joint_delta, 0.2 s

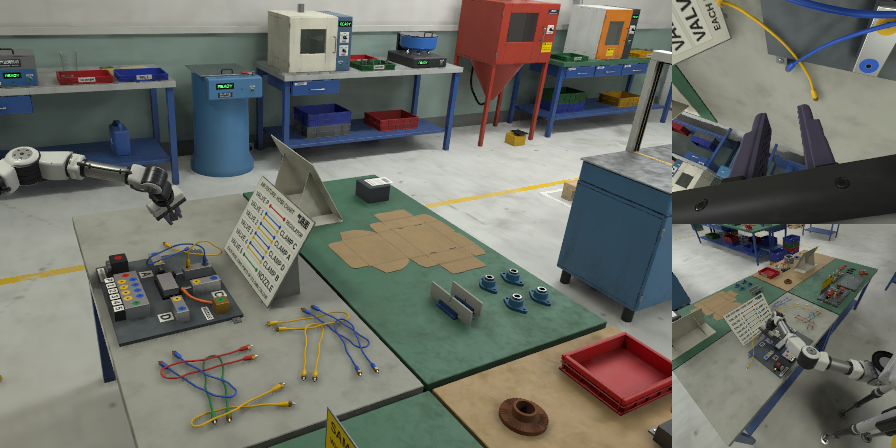R joints -46 105 103 72 -72 -82 39, 909 241 187, 26 53 -81, -85 -27 -45, 26. Torso joints 632. Base. Camera 759 -1545 1003, 34 84 -43, 93 -35 5

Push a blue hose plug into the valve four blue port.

R505496510476499509612500 B500500500
